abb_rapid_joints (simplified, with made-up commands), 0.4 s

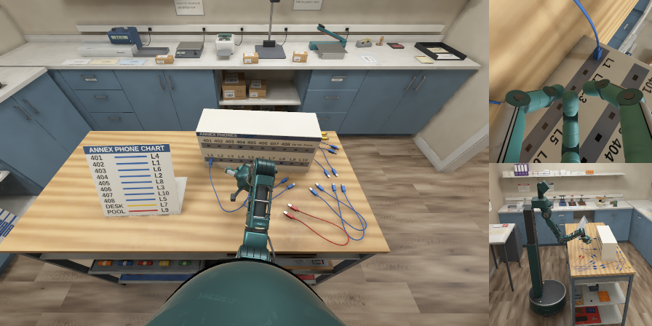R joints 8 20 100 17 -107 -31, 602 39 91, 72 47 -51, 48 18 86, 21, tips 0 -18 152, 24 14 152, 10 -6 134. Torso joints 740. Base. Head 0 50. Camera 107 0 731, 64 0 -77, 0 -100 0
MoveAbsJ [8.3,20.2,100.2,16.9,-107.4,-30.6], v10, fine, tool0;
g_MoveTo 21.3;
Set_thumb [0.0,-17.9,152.4];
Set_index [23.6,13.6,152.3];
Set_middle [10.1,-5.8,133.9];
Set_torso [740.0];
Set_base [0.0,0.0,0.0];
Set_head [0.0,50.0];

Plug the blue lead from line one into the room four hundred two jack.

MoveAbsJ [3.6,21.0,102.8,0.2,-110.0,-35.3], v200, fine, tool0;
g_MoveTo 21.2;
Set_index [23.4,14.1,152.3];
Set_middle [9.8,-5.8,134.1];
Set_base [0.1,0.0,0.0];
